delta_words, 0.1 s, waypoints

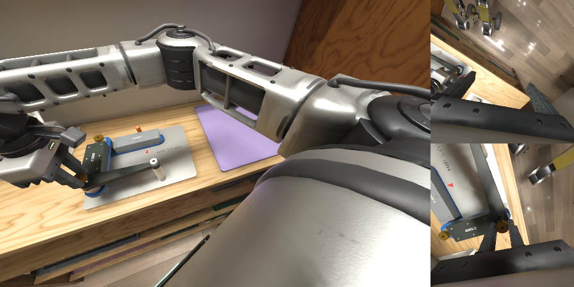R -314 313 163, 0 100 0, 26 0 -96, 25. L -404 81 -92, 0 100 0, -74 0 -67, 110. Base. Head -42 50. Camera 434, 0 77 64, 100 0 0

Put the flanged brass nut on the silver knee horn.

R down 4 away 2 cw 1 close 25 L right 0 B499500500 E500500
